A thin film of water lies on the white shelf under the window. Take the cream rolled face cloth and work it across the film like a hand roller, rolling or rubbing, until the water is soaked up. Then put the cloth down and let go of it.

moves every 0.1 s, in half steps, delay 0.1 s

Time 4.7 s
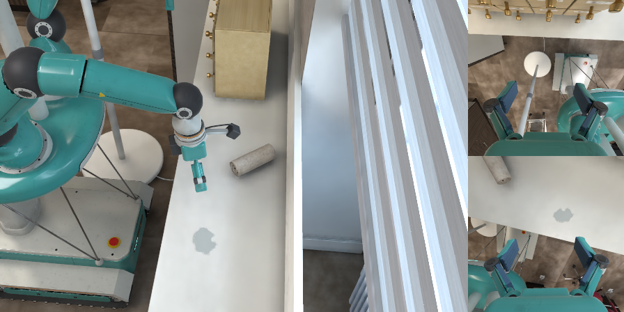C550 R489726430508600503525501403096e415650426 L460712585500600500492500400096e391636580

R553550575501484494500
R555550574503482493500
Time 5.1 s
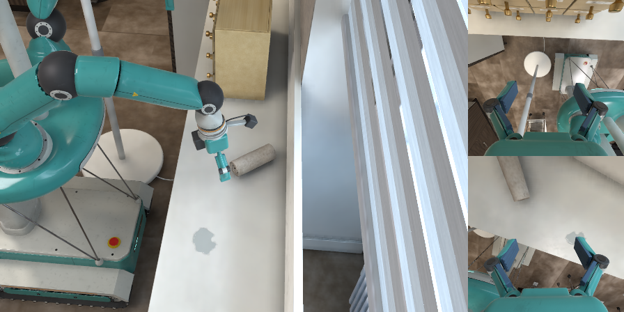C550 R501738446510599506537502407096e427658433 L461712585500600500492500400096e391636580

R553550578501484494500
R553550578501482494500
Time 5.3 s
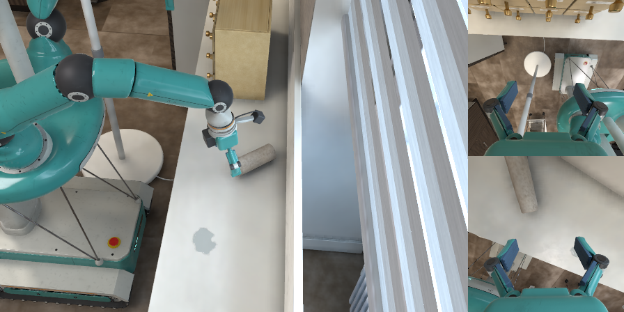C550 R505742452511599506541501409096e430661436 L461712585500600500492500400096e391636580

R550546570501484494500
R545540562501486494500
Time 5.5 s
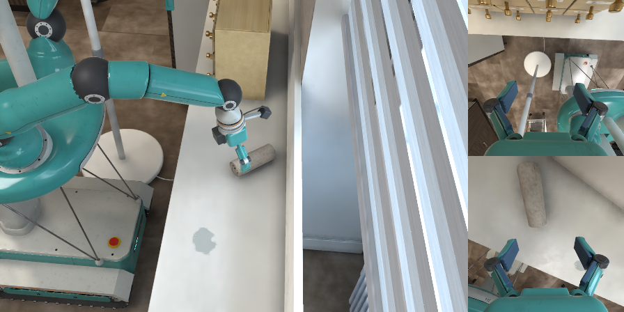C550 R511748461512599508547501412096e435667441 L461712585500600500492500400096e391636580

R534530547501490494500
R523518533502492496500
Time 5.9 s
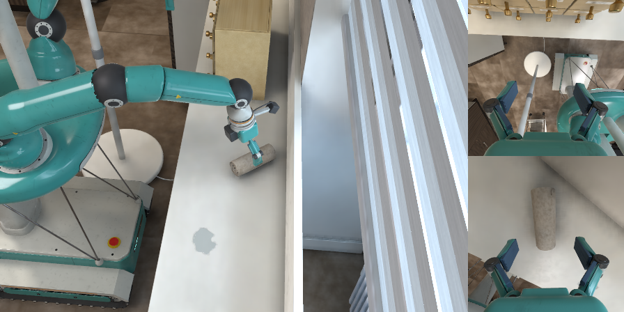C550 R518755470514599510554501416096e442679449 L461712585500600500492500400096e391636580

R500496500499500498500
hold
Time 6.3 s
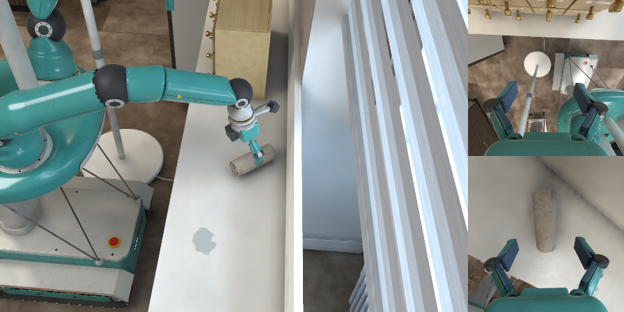C550 R518755470515599509554500416096e442679449 L461712585500600500492500400096e391636580

R510504508
R515516512
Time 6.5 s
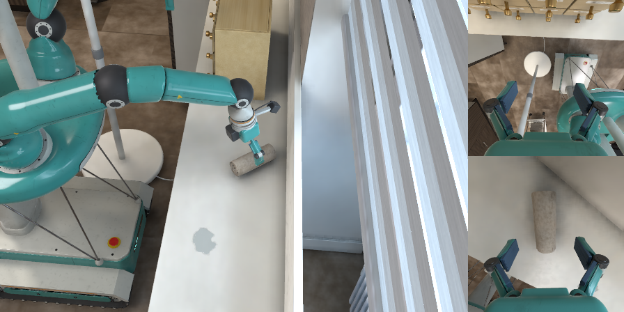C550 R519755471514599509554500416096e442680450 L461712585500600500492500400096e391636580

R515532512
R511542510
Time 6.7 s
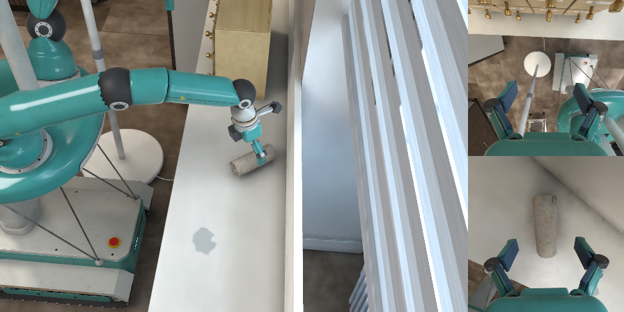C550 R520757472514599509554500416096e443682451 L461712585500600500492500400096e391636580

R509546506
R505538504
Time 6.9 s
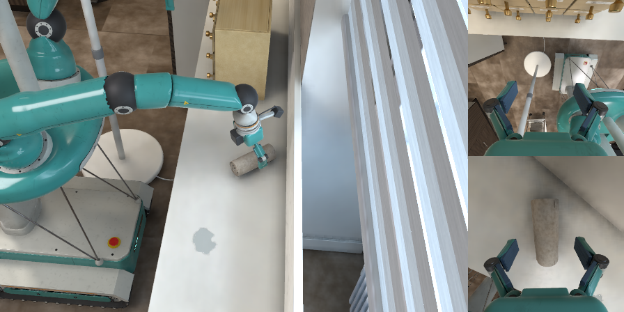C550 R521763473514599509554500416096e445686453 L461712585500600500492500400096e391636580

R504528502
R502514503
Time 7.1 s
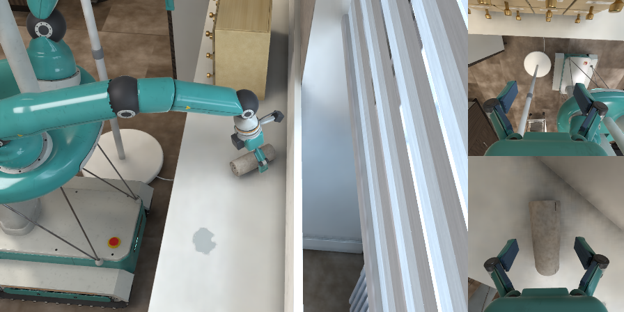C550 R522767473514599509554500416096e446690453 L461712585500600500492500400096e391636580

hold
hold
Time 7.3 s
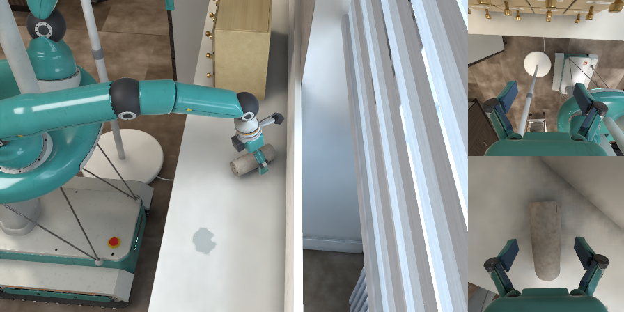C550 R522769474514599509554500416096e446692454 L461712585500600500492500400096e391636580

hold
hold
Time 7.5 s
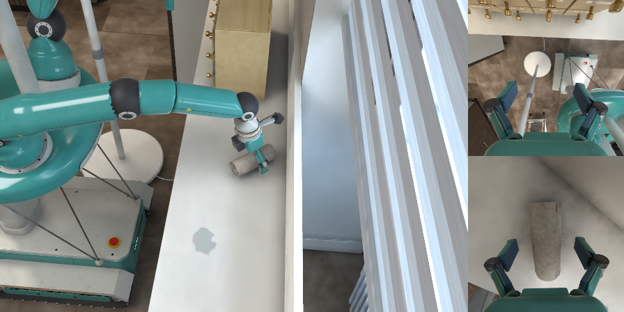C550 R522768474514599509554500416096e446692454 L461712585500600500492500400096e391636580

hold
R497494499
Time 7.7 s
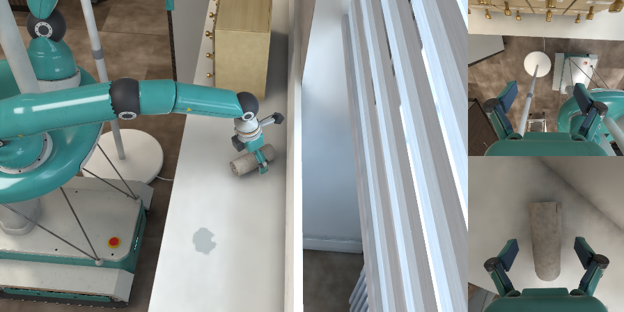C550 R522768474514599509554500416096e446692454 L461712585500600500492500400096e391636580

R497492499
hold
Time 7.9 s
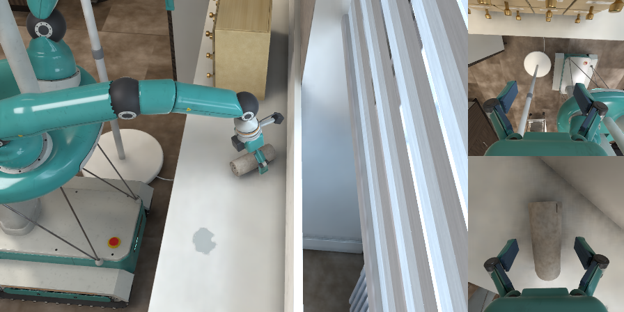C550 R522768474515599509554500416096e446691453 L461712585500600500492500400096e391636580

hold
hold
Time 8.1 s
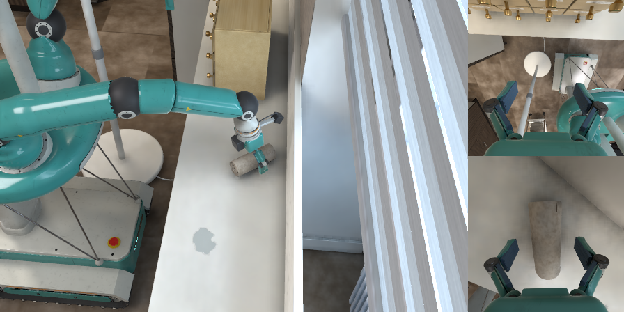C550 R522768474515599509554500416096e446691453 L461712585500600500492500400096e391636580

R500496500500498500460
R500496500500498500460
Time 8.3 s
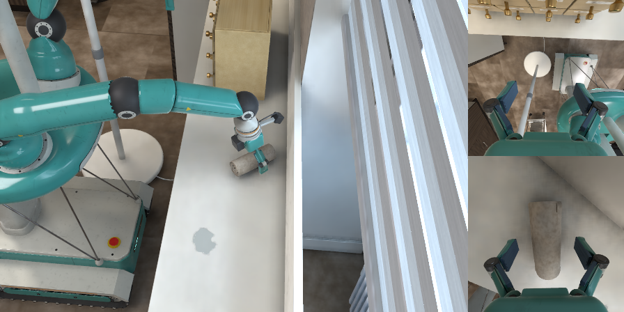C550 R522768474515599509554500416096e446691453 L461712585500600500492500400096e391636580

R500498500500500500460
hold
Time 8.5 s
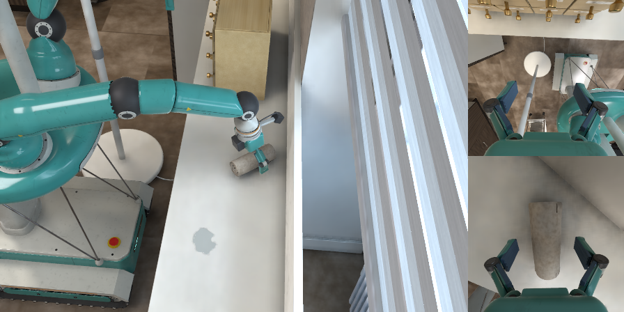C550 R522768474514599509554500416089e446691454 L461712585500600500492500400096e391636580

R498496501500500500460
R498496501500500500460
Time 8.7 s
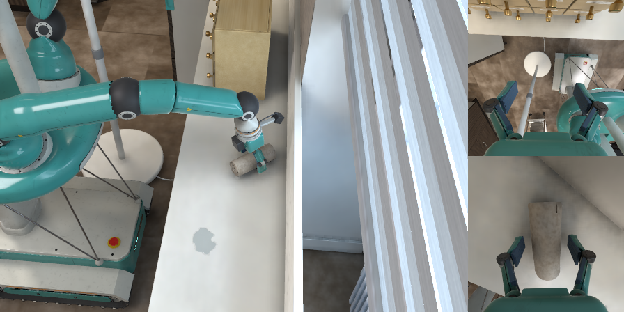C550 R522768474514599509554500416070e446692454 L461712585500600500492500400096e391636580

R498496501500500500469
hold
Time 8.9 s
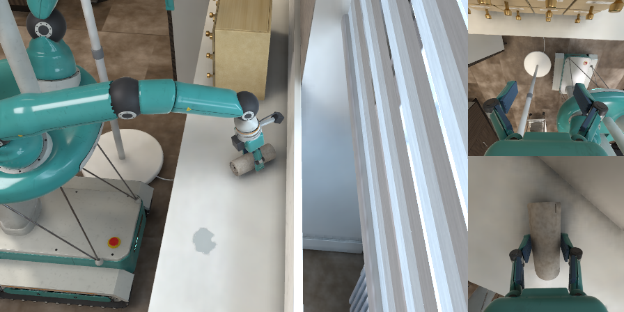C550 R522768474514599509554500416050e446691454 L461712585500600500492500400096e391636580

hold
hold
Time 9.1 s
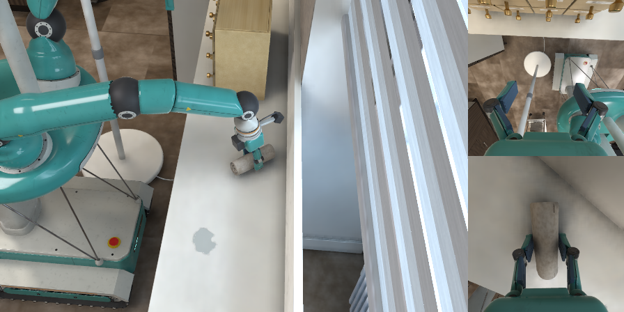C550 R522768474514599509554500416038e446691454 L460712585500600500492500400096e391636580

R498492497
R496478493
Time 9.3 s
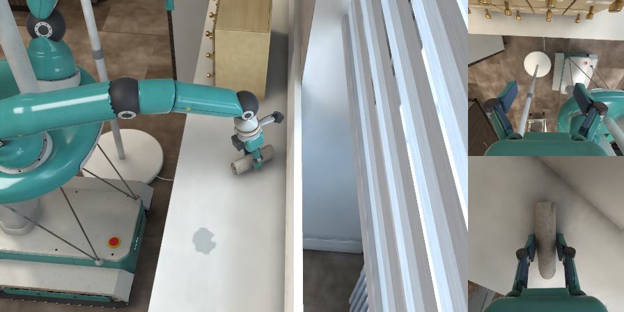C550 R522768474514599509554500416034e446691454 L460712585500600500492500400096e391636580

R488464481502504499500
R478456471501508497500
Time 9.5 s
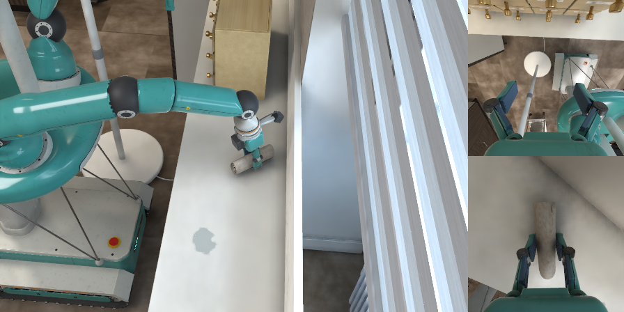C550 R522765473514599509554500416034e446690453 L461712585500600500492500400096e391636580

R466462453500516500500
R457476437500526500500
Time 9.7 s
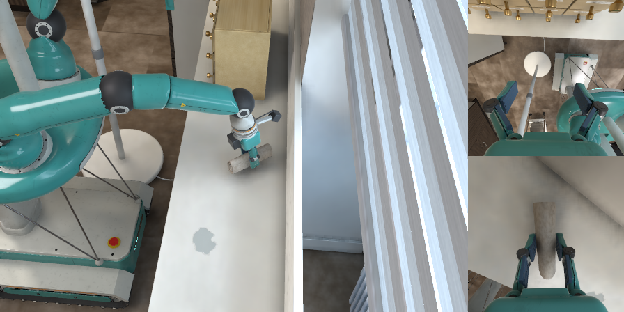C550 R519761469516598509551500414034e444684450 L461712585500600500492500400096e391636580

R449488426500534500500
R444494424500536500500
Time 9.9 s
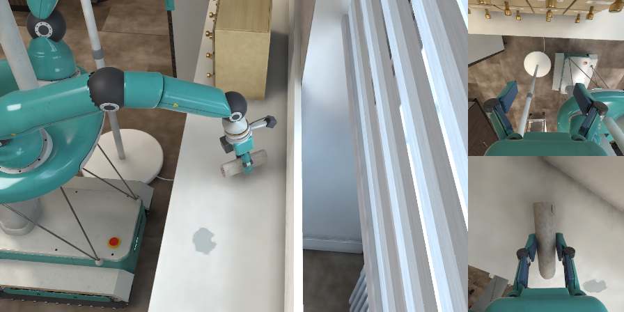C550 R514760462517598507541500409034e440677445 L461712585500600500492500400096e391636580

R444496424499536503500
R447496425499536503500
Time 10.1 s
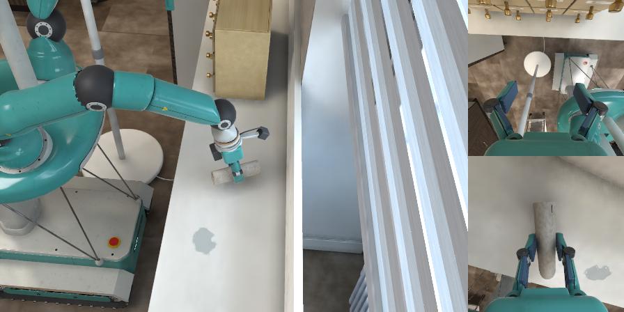C550 R508760454517598505528500404034e436670439 L461712585500600500492500400096e391636580

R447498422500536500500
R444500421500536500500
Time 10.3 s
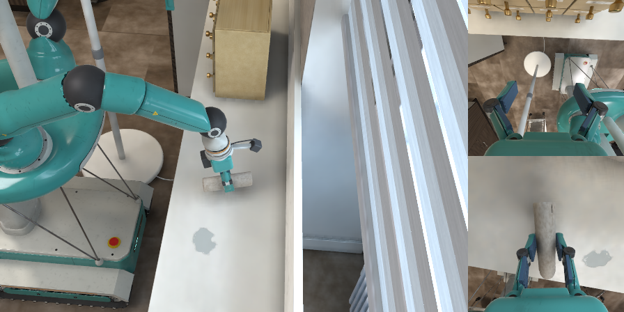C550 R503760446517598503515500401034e433666434 L461712585500600500492500400096e391636580

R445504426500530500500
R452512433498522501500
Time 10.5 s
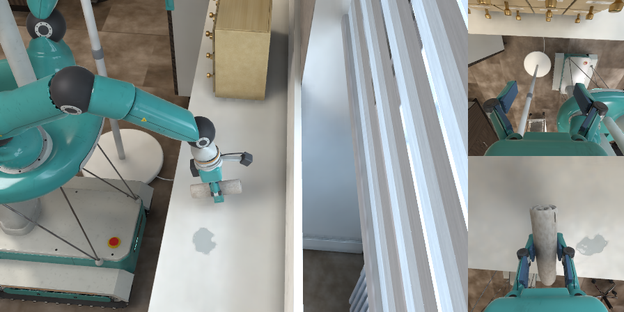C550 R497760437518598501502500400033e429663428 L461712585500600500492500400096e391636580

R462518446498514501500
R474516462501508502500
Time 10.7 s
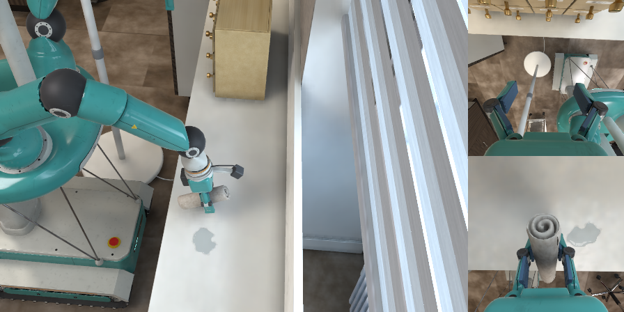C550 R492762430518598499495500400033e425661424 L460712585500600500492500400096e391636580

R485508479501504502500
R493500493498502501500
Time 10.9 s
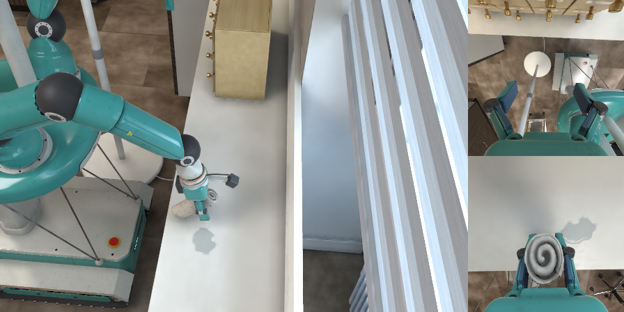C550 R489764427517598499492501400032e424661421 L461712585500600500492500400096e391636580

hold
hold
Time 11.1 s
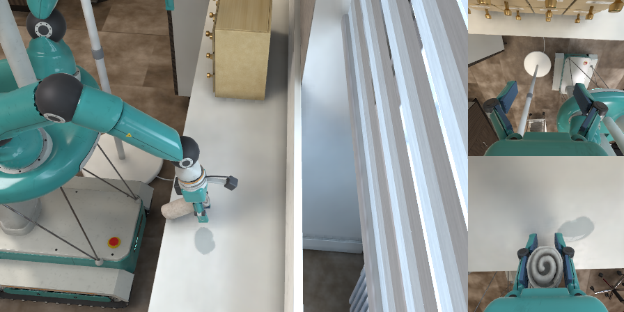C550 R489764427517599498492500400032e424661421 L461712585500600500492500400096e391636580

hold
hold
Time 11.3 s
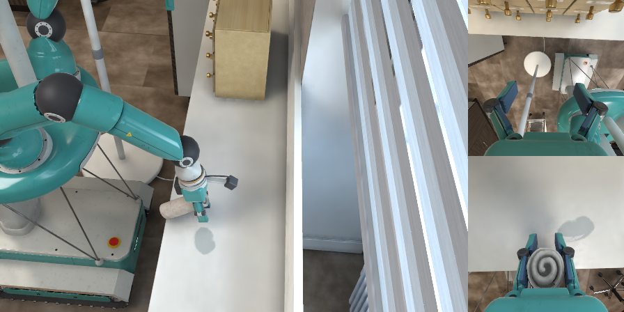C550 R489764427517599498492500400032e424661421 L461712585500600500492500400096e391636580

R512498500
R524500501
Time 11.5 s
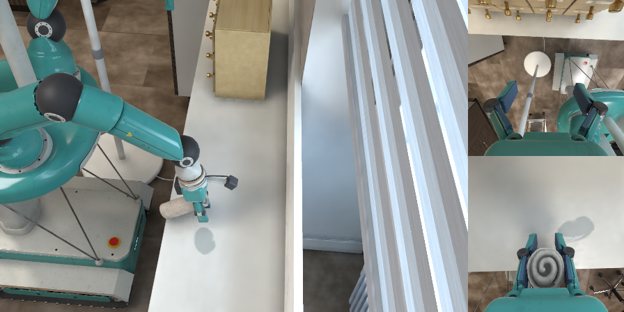C550 R490764427517598498492500400032e424661421 L460712585500600500492500400096e391636580

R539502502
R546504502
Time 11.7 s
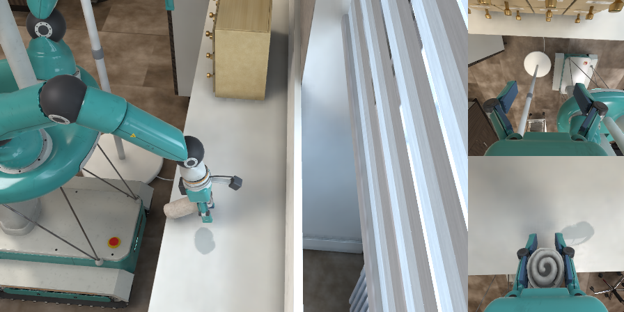C550 R494765427517599498492500400033e427664422 L461712585500600500492500400096e391636580

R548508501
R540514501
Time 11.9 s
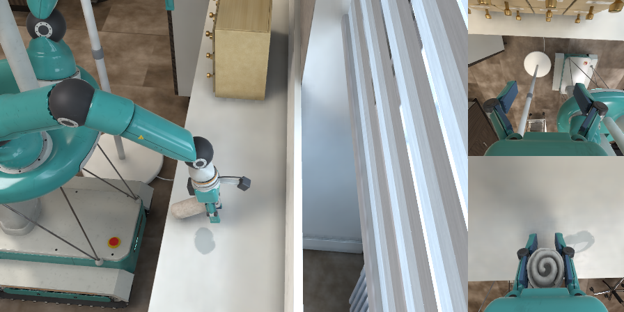C550 R499766427517599498492500400032e430668423 L461712585500600500492500400096e391636580

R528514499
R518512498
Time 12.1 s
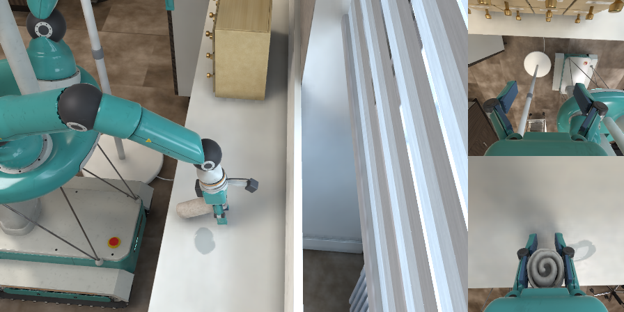C550 R503768427517599499492500400032e433671424 L461712585500600500492500400096e391636580

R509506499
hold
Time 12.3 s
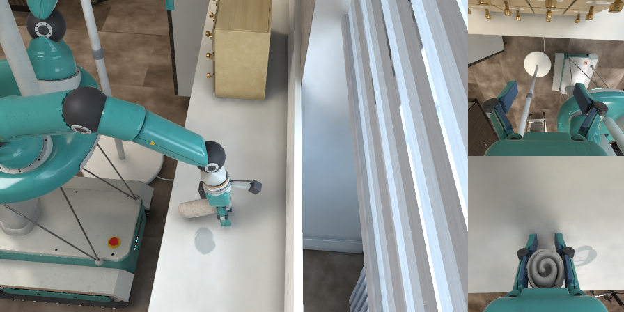C550 R504769427517599498492500400032e433672424 L461712585500600500492500400096e391636580

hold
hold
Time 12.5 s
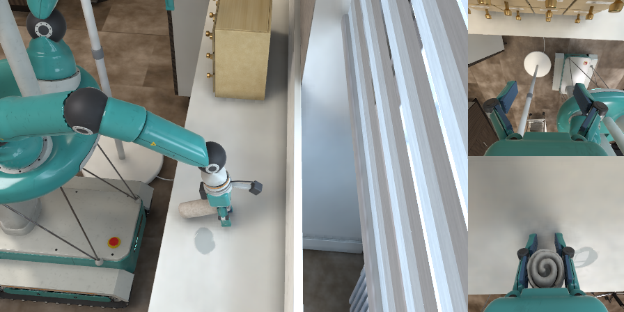C550 R504770427517599498492500400032e434673424 L461712585500600500492500400096e391636580

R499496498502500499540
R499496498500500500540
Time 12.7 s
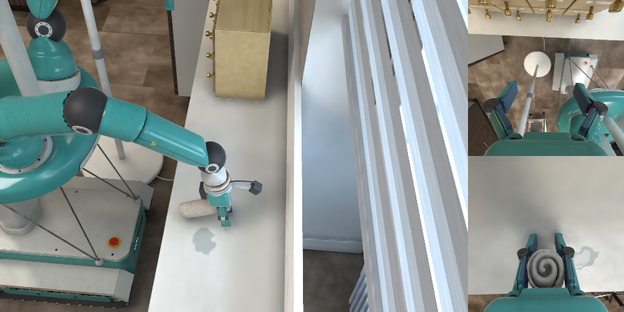C550 R504769427517599499492500400032e434673424 L461712585500600500492500400096e391636580

R500496500500500500540
R499496503500500500540
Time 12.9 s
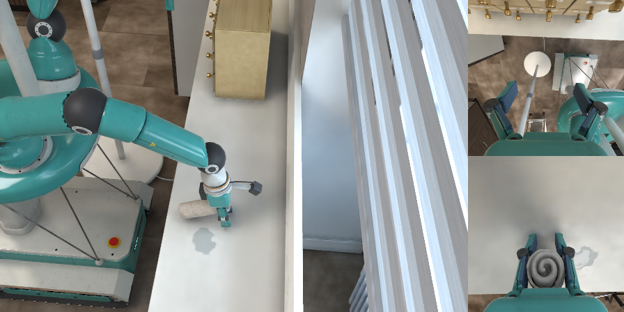C550 R504769427517599499492500400037e434673424 L461712585500600500492500400096e391636580

R498496501500500500540
R497496499500500500538
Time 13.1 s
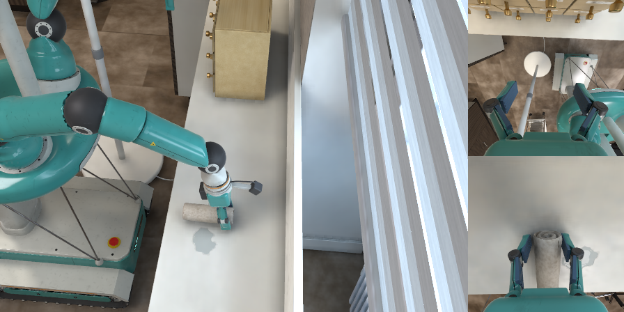C550 R504769427517599499492500400067e434673424 L461712585500600500492500400096e391636580

hold
R500496500
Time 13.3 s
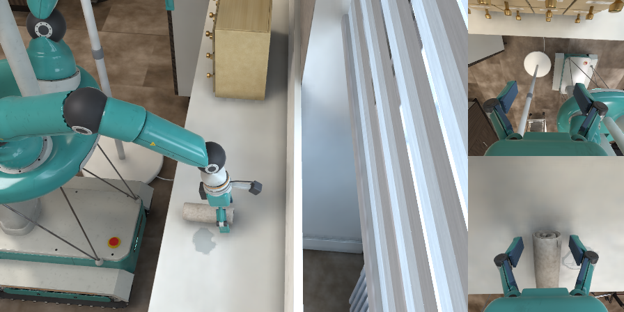C550 R504769427517599499492500400092e433673424 L461712585500600500492500400096e391636580

R500496500
hold
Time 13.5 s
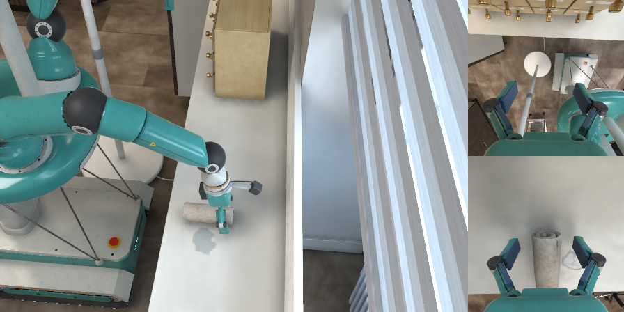C550 R504769427517599499492500400092e434673424 L461712585500600500492500400096e391636580

hold
hold
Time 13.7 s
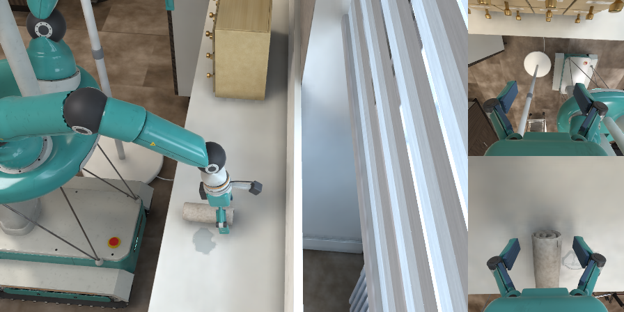C550 R504769427517599499492500400092e434673424 L461712585500600500492500400096e391636580

R487496501
R471494502499502498500
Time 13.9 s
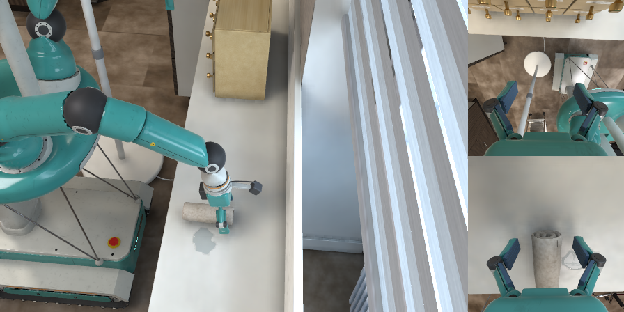C550 R504769427517599499492500400092e434673424 L461712585500600500492500400096e391636580

R454492502
R447492505500504500500
